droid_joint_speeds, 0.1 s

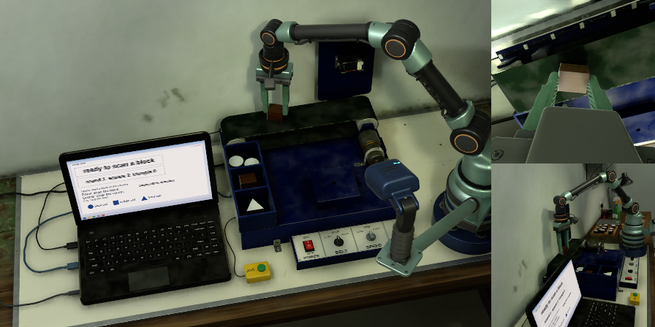R joints -7 38 72 70 75, 505 60 100, 0 0 -100, -93 -37 0, 37. Camera -322 1237 1482, 42 -53 -74, -82 -58 -5

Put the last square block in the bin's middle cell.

[-0.30, -0.18, 0.01, 0.17, -0.03, 0.67]
